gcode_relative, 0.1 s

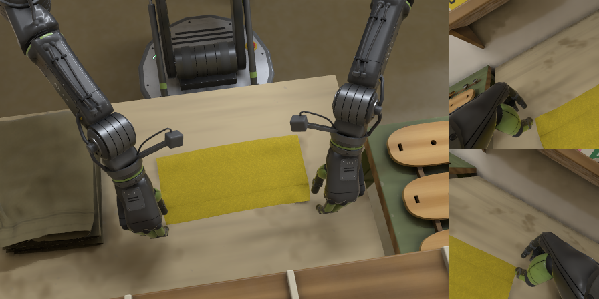R 704 -154 44, 3 21 -98, 100 1 3, 11, tips 15 28 125, 15 65 126, 7 44 74, -10 40 66, -21 39 60. L 703 159 43, 2 -20 -98, -100 0 -2, 11, tips 15 -28 124, 15 -65 125, 7 -43 75, -10 -40 66, -21 -40 59. Base. Camera 923 -65 931, -37 6 -93, 14 99 0

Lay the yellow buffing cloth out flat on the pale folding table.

T1 G91 G1 X-4.2 Y-0.4 Z10.6 A-0.1 B-1.1 C-0.1 S11.5
T2 G91 G1 X-4.3 Y0.9 Z10.1 A-0.5 B-1.1 C-0.1 S10.8
